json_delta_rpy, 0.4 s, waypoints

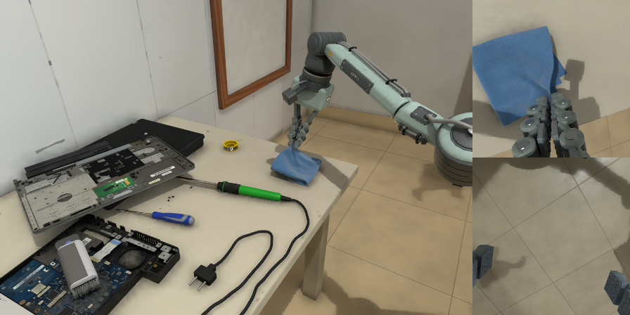R 548 90 189, 0 0 -100, 0 100 0, 116. L 561 655 70, 17 18 -97, 68 69 24, 2. Camera -154 906 465, 85 -12 -50, -17 -98 -5

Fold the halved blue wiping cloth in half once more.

{"right": {"position": {"x": 0.0, "y": -0.1, "z": 0.1}}, "left": {"position": {"x": -34.4, "y": -11.5, "z": 16.1}, "rotation": {"roll": 6.3, "pitch": -6.5, "yaw": -0.3}, "grip": 0.00}}
